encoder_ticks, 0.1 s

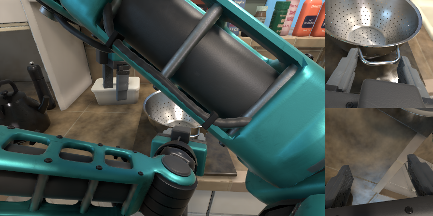R joints 125 -20 129 73 59 84 58, 539 -263 1106, 2 16 -99, -99 10 0, 85. L joints 105 -23 -109 102 -158 57 -73, 303 -309 1051, 50 -77 -40, -84 -55 0, 64. Torso joints 231. Head -42 32. Camera 106 -60 1327, 63 -57 -53, -67 -74 0
3472,1815,3519,2879,2716,3004,2704,85,3242,1786,810,3205,247,2694,1218,64,231,1569,2410

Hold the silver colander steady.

3473,1817,3523,2877,2710,3002,2707,94,3242,1785,810,3202,250,2691,1216,62,230,1569,2410
